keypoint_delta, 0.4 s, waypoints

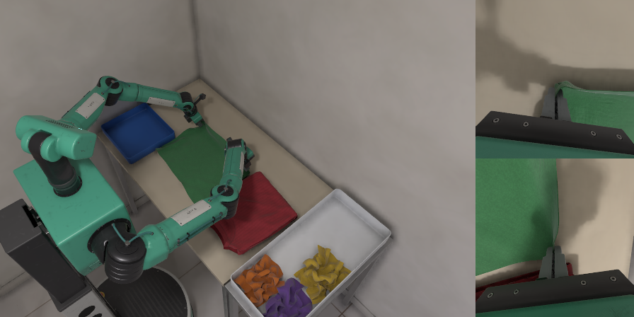R 38 1498 1110, 23 96 19, 73 -30 61, 2. L -202 1498 1395, 24 95 19, 57 2 -82, 2. Base. Camera 1543, 0 79 61, 100 0 0

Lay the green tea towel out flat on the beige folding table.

R513521510512496511505497505 L514520511504497511508498503 B500500500
